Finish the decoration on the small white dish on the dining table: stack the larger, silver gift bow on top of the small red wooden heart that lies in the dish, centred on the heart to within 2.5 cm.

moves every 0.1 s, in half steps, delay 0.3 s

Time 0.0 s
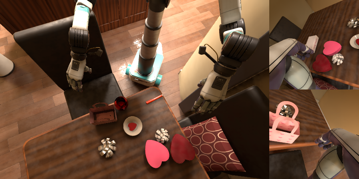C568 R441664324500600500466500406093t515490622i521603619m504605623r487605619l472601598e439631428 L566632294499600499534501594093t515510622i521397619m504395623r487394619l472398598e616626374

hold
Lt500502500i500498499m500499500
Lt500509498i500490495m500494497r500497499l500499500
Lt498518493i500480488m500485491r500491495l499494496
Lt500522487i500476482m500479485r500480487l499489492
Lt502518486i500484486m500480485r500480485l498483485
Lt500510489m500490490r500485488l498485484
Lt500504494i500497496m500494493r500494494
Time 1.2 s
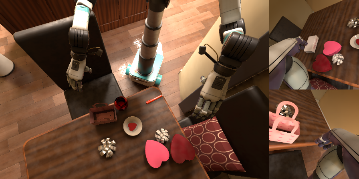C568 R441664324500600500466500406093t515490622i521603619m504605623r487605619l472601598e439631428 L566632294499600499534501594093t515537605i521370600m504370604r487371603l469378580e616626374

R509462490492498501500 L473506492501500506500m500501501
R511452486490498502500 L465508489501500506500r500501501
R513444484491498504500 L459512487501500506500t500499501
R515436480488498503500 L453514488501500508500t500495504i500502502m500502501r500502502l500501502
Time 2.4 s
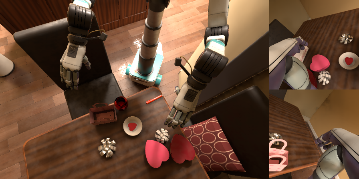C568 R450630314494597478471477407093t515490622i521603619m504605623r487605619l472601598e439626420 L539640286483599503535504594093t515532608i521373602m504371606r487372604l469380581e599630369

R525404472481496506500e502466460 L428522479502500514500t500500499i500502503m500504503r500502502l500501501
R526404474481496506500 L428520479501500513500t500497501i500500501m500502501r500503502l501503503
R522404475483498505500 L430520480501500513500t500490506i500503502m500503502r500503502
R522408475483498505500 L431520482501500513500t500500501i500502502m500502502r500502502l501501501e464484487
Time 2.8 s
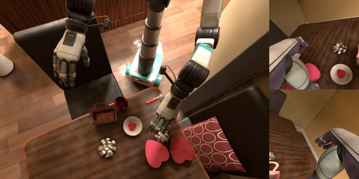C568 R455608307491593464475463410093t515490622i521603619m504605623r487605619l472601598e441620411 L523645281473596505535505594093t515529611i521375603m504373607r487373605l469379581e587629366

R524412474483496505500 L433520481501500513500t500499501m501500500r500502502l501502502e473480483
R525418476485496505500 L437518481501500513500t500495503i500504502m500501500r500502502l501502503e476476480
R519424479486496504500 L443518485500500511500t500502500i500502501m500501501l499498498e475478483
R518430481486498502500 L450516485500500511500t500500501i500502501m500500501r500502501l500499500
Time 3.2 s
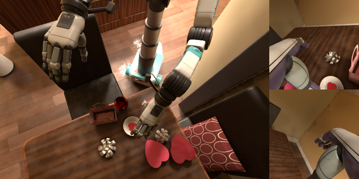C568 R460587300488587452479450416093t515490622i521603619m504605623r487605619l472601598e442612402 L507650277464593507535507594093t515525613i521377606m504376610r488377608l470382584e577627363

R517438484486498502500 L455514487500500511500t501494503i500505503m500502501l501502502
R515444485488498503500 L458510490500500509500t500502500i500501502m500502502
R510454487491498504500 L466508491501498506500t500499502i500499500m500501501
R509462490493498503500 L472506490500498504500t500495503i500502501m500503502
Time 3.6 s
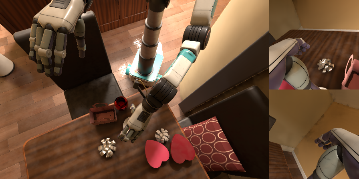C568 R465571295488581442482441421093t515490622i521603619m504605623r487605619l472601598e445605395 L494654273457590508534508594093t515524615i521380608m504376611r488379609l470382584e570622359

R508474492 L481504495499500503500t500504498i500501500m500501501
Lt500501499i500502501
R501498502 L500498500t500494503i500505503m500503501
Lt500500499i500499499m500501500
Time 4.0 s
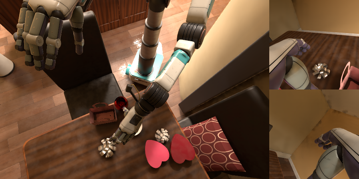C568 R467561292487577437484436425093t515490622i521603619m504605623r487605619l472601598e447600391 L487656271453588508534509594093t515519618i521382610m504379612r488380610l471385588e563618358

Lt500504497i500498499m500500501
R500498500
hold
hold
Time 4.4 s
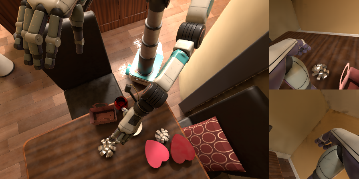C568 R467561292487577437484436425093t515490622i521603619m504605623r487605619l472601598e447599390 L486656271453588508534510594093t515519618i521384610m504381613r488380610l471385588e562617358

R501498502
Re497502499 Le502506499
hold
Re498504496 Le503512497
Re499506494 L500496500t502501500e503514497
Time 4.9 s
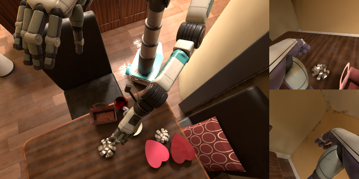C568 R467561292487577437484436425093t515490622i521603619m504605623r487605619l472601598e447599390 L486656271453588508534510594093t514524615i521382609m504380614r488380610l471385588e562617358

Re499506494 Le503516497
Re499504494 Le503516497
Re501506493 Le503518497
R501498502e500508491 Le503520497
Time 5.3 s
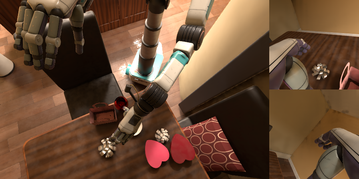C568 R467561292487577437484436425093t515490622i521603619m504605623r487605619l472601598e447600389 L486656271453588508534510594093t513525615i521382609m504380614r488380610l471385588e563620358

Re500508491 Le502522495
Re500508491 Le502524495
Re500508491 Le502524495
Re502508488 Le503526492
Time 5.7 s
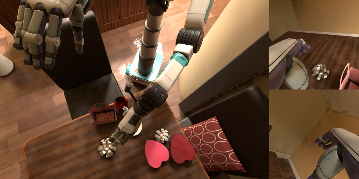C568 R467561292487577437484436425093t515490622i521603619m504605623r487605619l472601598e447601387 L486656271453588508534510594093t515526615i521382609m504380614r488380610l471385588e563624357

Re502510488 L500496500e503528492
Re502510488 Le501528493
Re503510488 Le500528491
Re503510488 Le502530490
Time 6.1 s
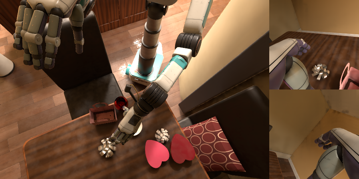C568 R467561292487577437484436425093t515490622i521603619m504605623r487605619l472601598e447603385 L486656271453588508534510594093t515526615i521382609m504380614r488380610l471385588e564630356

R500496500498500501500e502510488 Le502530490
Re502508488 Le500530489
R501498502e503508488 Le500530489
Re505508487 Le500530489
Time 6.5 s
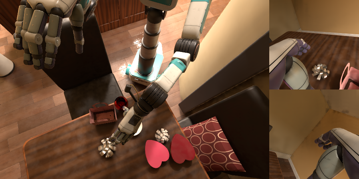C568 R467561292487577437484436425093t515490622i521603619m504605623r487605619l472601598e448605382 L486656271453588508534510594093t515526615i521382609m504380614r488380610l471385588e564636354

Re503508488 Le499528487
Re503508488 Le499528487
R499498503e504508489 L501498502e499528487
Re504506489 Le499526487
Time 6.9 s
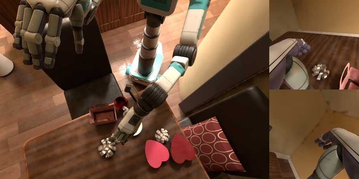C568 R467561292487576437485436425093t515490622i521603619m504605623r487605619l472601598e449607380 L486656271453588508534510594093t515526615i521382609m504380614r488380610l471385588e564643351

Re504506489 Le498526486
Re506506489 Le498526486
Re507506491 Le496526486
Re505506491 Le496524486
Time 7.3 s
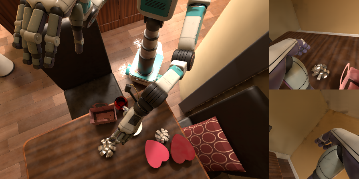C568 R467561292487576437485435425093t515490622i521603619m504605623r487605619l472601598e449608377 L486656271453588508534510594093t515526615i521382609m504380614r488380610l471385588e564649349

Re505506491 Le495524485
Re505506491 Le495526485
Re508506492 Le495526485
Re508504492 Le495524485
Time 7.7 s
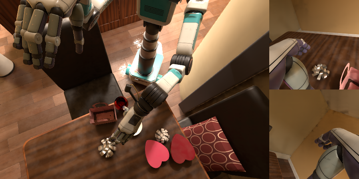C568 R467561292487576437485435425093t515490622i521603619m504605623r487605619l472601598e451610375 L486655271453588508534510594093t515526615i521382609m504380614r488380610l471385588e563655345

Re506504493 Le495522485
Re507504495 Le494522485
Re507504495 Le494522485
Re507504495 Le493522483
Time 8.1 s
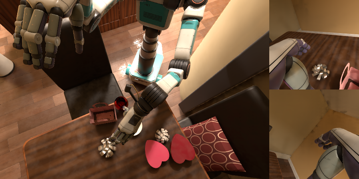C568 R467561292487576437485436425093t515490622i521603619m504605623r487605619l472601598e452611373 L486656271453588508534510594093t515526615i521382609m504380614r488380610l471385588e562661342

Re508504494 Le495522483
Re509504496 Le493522483
Re509504496 Le493520483
Re508504499 Le493520483
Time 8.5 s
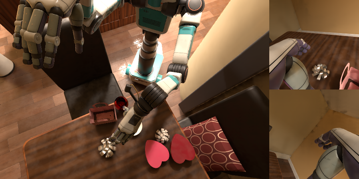C568 R467561292487576437485436425093t515490622i521603619m504605623r487605619l472601598e453612372 L486656271453588508534510594093t515526615i521382609m504380614r488380610l471385588e561665339

Re508504499 Le493520483
Re510504498 Le493520483
Re511504500 Le493518483
Re509502500 Le493518483
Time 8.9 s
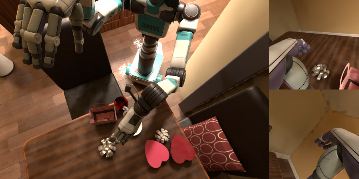C568 R467561292487576437485436425093t515490622i521603619m504605623r487605619l472601598e455613371 L486655271453588508534510594093t515526615i521382609m504380614r488380610l471385588e560670335

Re510502502 Le493518483
R501500502e512504503 Le492518482
Re512502503 L500500500e490518482
Re511502504 Le492514486
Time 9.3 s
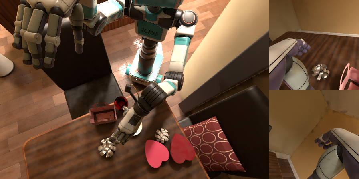C568 R467561292487576437485436425093t515490622i521603619m504605623r487605619l472601598e458613371 L486656271453588508534510594093t515526615i521382609m504380614r488380610l471385588e558674331

Re511500504 Le495512489
Re509500505 Le495510489
R500502500e509502505 Le494510492
Re509502505 Le494510492
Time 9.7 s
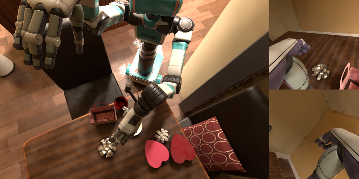C568 R467561292487576437485436425093t515490622i521603619m504605623r487605619l472601598e460614372 L486655271453588508534510594093t515526615i521382609m504380614r488380610l471385588e556678327

L501500502
Re508500503 Le498508494
hold
R499502498e506500504 L500504500e498508494
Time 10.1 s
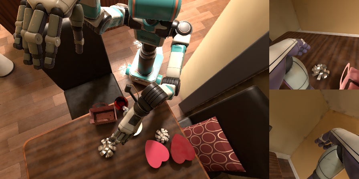C568 R467561292487576437484436425093t515490622i521603619m504605623r487605619l472601598e463614374 L486656271453588508534510594093t515526615i521382609m504380614r488380610l471385588e555680325

Re506500504 Le498506494
hold
R500500500
hold
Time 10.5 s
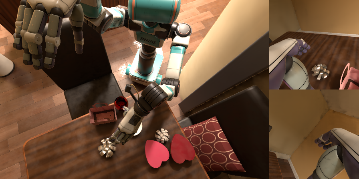C568 R467561292487576437485435425093t515490622i521603619m504605623r487605619l472601598e464613374 L486656271453588508534510594093t515526615i521382609m504380614r488380610l471385588e554681324

hold
hold
hold
hold
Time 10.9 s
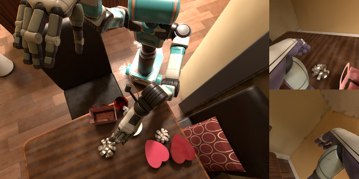C568 R467561292487576437485435425093t515490622i521603619m504605623r487605619l472601598e465614375 L486656271453588508534510594093t515526615i521382609m504380614r488380610l471385588e554681324

R501500502 Le507498495
Le528488490
L500498500e546478486
Le553472488
Le552470490
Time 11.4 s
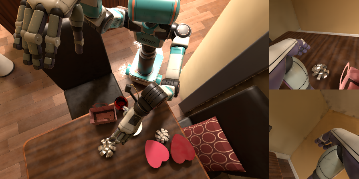C568 R467561292487576437484435425093t515490622i521603619m504605623r487605619l472601598e465614375 L486656271453588508534510594093t515526615i521382609m504380614r488380610l471385588e555681323

Le551466493
Le548464494
Le547460497
Le543458499
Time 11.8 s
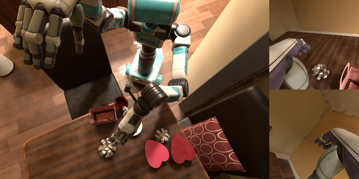C568 R467561292487576437485435425093t515490622i521603619m504605623r487605619l472601598e465614375 L486656271453588508534510594093t515526615i521382609m504380614r488380610l471385588e565675321

Le533464501
hold
hold
hold
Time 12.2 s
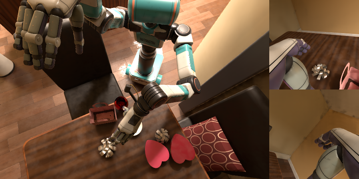C568 R467561292487576437485435425093t515490622i521603619m504605623r487605619l472601598e465614375 L486656271453588508534510594093t515526615i521382609m504380614r488380610l471385588e575666320

hold
hold
L497504493
L490510482
L485514476
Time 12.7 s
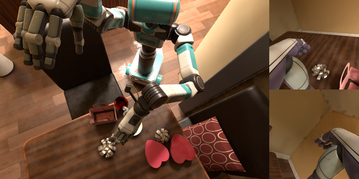C568 R467561292487576437485435425093t515490622i521603619m504605623r487605619l472601598e465614375 L486656271453588508534510594093t515526615i521382609m504380614r488380610l471385588e577664320

L484514474
L484518472499500498500
L482522469
L481524467499502498500
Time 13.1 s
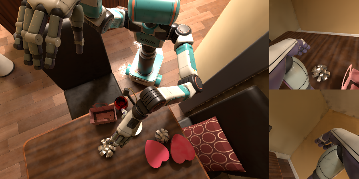C568 R467561292487576437485435425093t515490622i521603619m504605623r487605619l472601598e465614375 L484658267453588508534510594093t515526615i521382609m504380614r488380610l471385588e575665320

L479526468
L479530468e472498501
L479532468499500498500e471498504
L481534471e469504503
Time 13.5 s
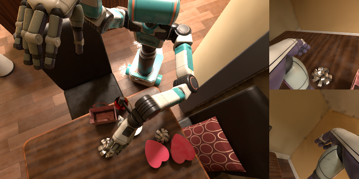C568 R467561292487576437485435425093t515490622i521603619m504605623r487605619l472601598e465614375 L480663260454588509535509593093t515526615i521382609m504380614r488380610l471385588e569665320

L480538474499500498500e471506504
L481540476
L482540479499502498500
L486544482
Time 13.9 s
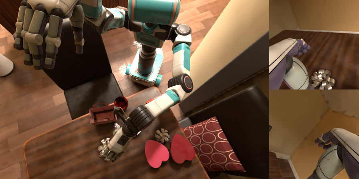C568 R467561292487576437485435425093t515490622i521603619m504605623r487605619l472601598e465614375 L476670253455589509536509593093t515526615i521382609m504380614r488380610l471385588e562665321

L487544484497500499500
L488546488497500499500
L490546491
L492544492499500498500
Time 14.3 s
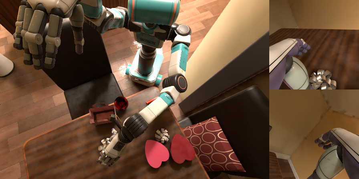C568 R467561292487576437485435425093t515490622i521603619m504605623r487605619l472601598e465614375 L472680248457590510537508593093t515526615i521382609m504380614r488380610l471385588e555667322

L493542494
L495542498499502498500
L497538497
L499536498
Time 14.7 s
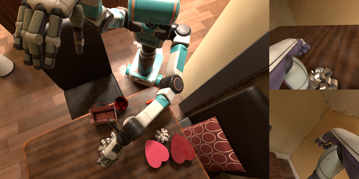C568 R467561292487576437485435425093t515490622i521603619m504605623r487605619l472601598e465614375 L470690246457590509537509592093t515526615i521382609m504380614r488380610l471385588e552671323

L500532500501500497500
L500526500
L498520501
L498512501
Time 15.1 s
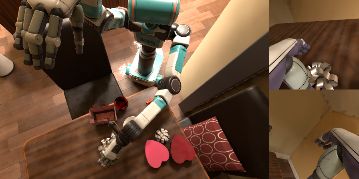C568 R467561292487576437485435425093t515490622i521603619m504605623r487605619l472601598e465614375 L469699245458590509539508592093t515526615i521382609m504380614r488380610l471385588e551675323

hold
L501498502
hold
hold
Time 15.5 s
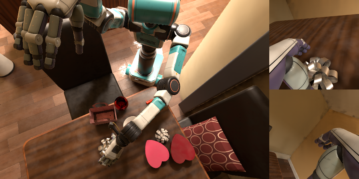C568 R467561292487576437485435425093t515490622i521603619m504605623r487605619l472601598e465614375 L469704245459591510539508592093t515526615i521382609m504380614r488380610l471385588e550677324

hold
hold
L501496502
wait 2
L500498500
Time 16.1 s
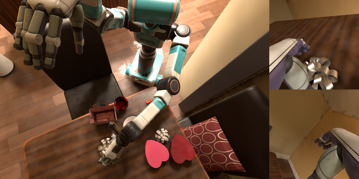C568 R467561292487576437485435425093t515490622i521603619m504605623r487605619l472601598e465614375 L469704245459591510539508592093t515526615i521382609m504380614r488380610l471385588e551677324

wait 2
L501498502t500496501i500502502m500505503r500503502l500502502
L501500502t500493503i500506504m500506504r500506504l501505505
Lt500490504i500509506m500506504r500509506l500508507
L501500502t500496501i500505503m500506503l500504504
L501500502t500499500i500504503m500506503r500503502l500505503
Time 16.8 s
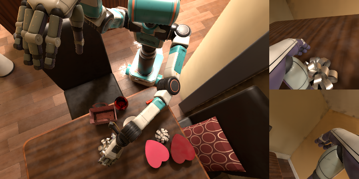C568 R467561292487576437485435425093t515490622i521603619m504605623r487605619l472601598e465614375 L469704245459591510539508592093t515525615i521382610m504381615r488380610l471385588e551677323

Lt500501500i500504503m500505503r500503502l500504503
Lt500499501m500504503r500503502l500504503
Lt500497502i500506503m500504503r500503502l500504503
Lt500495503i500506503m500505502r500504502l500505503
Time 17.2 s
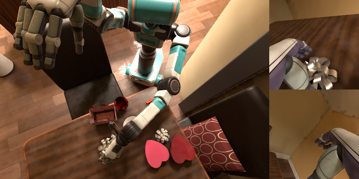C568 R467561292487576437485435425093t515490622i521603619m504605623r487605619l472601598e465614375 L469704245459591510539508592093t515517618i521390615m504389619r488389616l471392594e551677323

Lt500495502i500505502m500506501r500504502l500505503
Lt500495502i500504501m500506500r500504501
Lt500495502i500503501r500503501
Lt500496501m500504500r500505500
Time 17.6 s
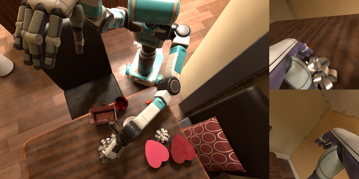C568 R467561292487576437485435425093t515490622i521603619m504605623r487605619l472601598e465614375 L469704245459591510539508592093t515515620i521396619m504394623r488392618l471398598e551677323

Lt500496500i501500500m500505500r500506500l501502501
Lt500496500i500501500m500505500
Lt500499500i500504501m499500500r500505500l500503501
Li500503501m500499500r500505500l500503502
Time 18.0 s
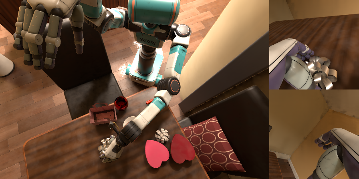C568 R467561292487576437485435425093t515490622i521603619m504605623r487605619l472601598e465614375 L469704245459591510539508592093t515509622i521400620m504400623r488397619l471401600e551677323

Lt500501500i500498499r500505500l500502501
Li500497499r499500500l500496498
Li500501500r500499500l500498499
Ll500501501
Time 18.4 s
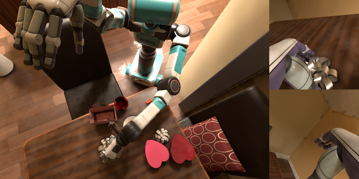C568 R467561292487576437485435425093t515490622i521603619m504605623r487605619l472601598e465614375 L469704245459591510539508592091t515508622i521403621m504401623r488403619l472404601e551677323

Li500499500
Li500497499
Ll500503501
Li500501500l500504502
